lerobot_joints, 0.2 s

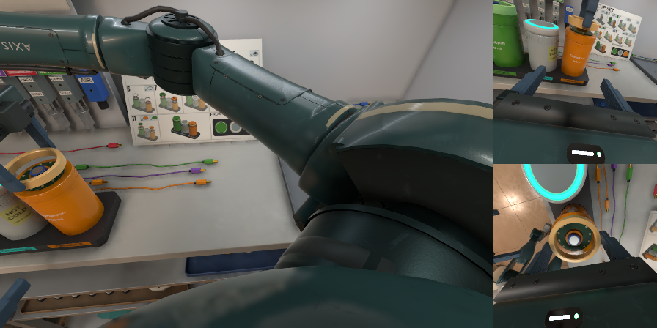R joints 97 5 -86 58 -87 98 6, 551 -11 200, 0 0 -100, 73 -68 0, 89. L joints 48 72 -81 128 -55 -12 -62, 433 127 127, 65 -73 -18, -75 -67 0, 105. Torso joints 404. Base. Head -48 46. Camera 84 -60 484, 47 -52 -72, -74 -67 0
{"right_j1.pos": 96.7, "right_j2.pos": 5.2, "right_j3.pos": -85.8, "right_j4.pos": 58.2, "right_j5.pos": -86.7, "right_j6.pos": 97.7, "right_j7.pos": 6.2, "right_grip.pos": 81, "left_j1.pos": 47.9, "left_j2.pos": 72.0, "left_j3.pos": -80.9, "left_j4.pos": 128.4, "left_j5.pos": -55.4, "left_j6.pos": -12.3, "left_j7.pos": -62.0, "left_grip.pos": 96, "t1.pos": 404.4, "forward.pos": 0.0, "left.pos": 0.0, "turn_left.pos": 0.0, "pan.pos": -47.7, "tilt.pos": 45.7}

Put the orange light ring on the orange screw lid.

{"right_j1.pos": 95.7, "right_j2.pos": 5.5, "right_j3.pos": -86.3, "right_j4.pos": 59.0, "right_j5.pos": -87.2, "right_j6.pos": 96.6, "right_j7.pos": 6.6, "right_grip.pos": 72, "left_j1.pos": 47.9, "left_j2.pos": 72.0, "left_j3.pos": -80.9, "left_j4.pos": 128.4, "left_j5.pos": -55.4, "left_j6.pos": -12.3, "left_j7.pos": -62.0, "left_grip.pos": 96, "t1.pos": 404.4, "forward.pos": 0.0, "left.pos": 0.0, "turn_left.pos": 0.0, "pan.pos": -47.6, "tilt.pos": 45.7}
